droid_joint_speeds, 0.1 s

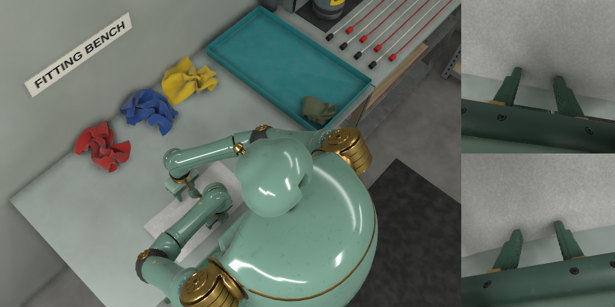R joints 54 2 -76 55 81 -92 -100, 476 6 781, -8 0 -100, 2 100 0, 48. L joints 48 9 -93 91 69 -99 117, 330 7 779, 7 0 -100, -1 -100 0, 48. Torso joints 396. Base. Camera -127 427 2330, 34 -36 -87, -73 -69 1

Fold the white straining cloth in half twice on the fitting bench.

[0.00, 0.01, 0.01, 0.01, 0.00, 0.03, -0.04, 0.56, 0.00, 0.00, 0.00, 0.00, 0.00, 0.00, 0.00, 0.56, 0.000, 0.000, 0.000, 0.00]
